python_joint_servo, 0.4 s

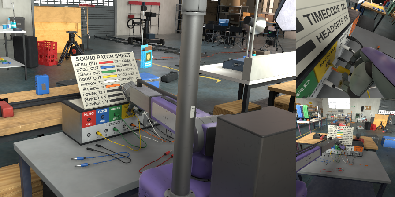R joints 8 87 239 -28 -62 89, 863 -178 130, 35 15 -93, 16 -98 -10, 0, tips 17 36 105, 19 58 104, 7 33 70, -8 29 64, -17 31 56. Torso joints 654. Base. Camera -680 690 751, 81 -51 -28, -52 -85 4
arm.servo_j([0.142, 1.526, 0.239, -0.487, -1.078, 1.547])
arm.gripper.move(0.000)
arm.move_thumb(0.017, 0.036, 0.105)
arm.move_index(0.019, 0.058, 0.104)
arm.move_middle(0.007, 0.033, 0.070)
arm.move_ring(-0.008, 0.029, 0.064)
arm.move_little(-0.017, 0.031, 0.056)
torso.move(0.654)
base.move(0.000, 0.000, 0.000)

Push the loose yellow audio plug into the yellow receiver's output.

arm.servo_j([0.138, 1.527, 0.245, -0.489, -1.080, 1.550])
arm.move_thumb(0.019, 0.054, 0.091)
arm.move_index(0.022, 0.042, 0.094)
arm.move_ring(-0.008, 0.029, 0.063)
arm.move_little(-0.017, 0.031, 0.057)
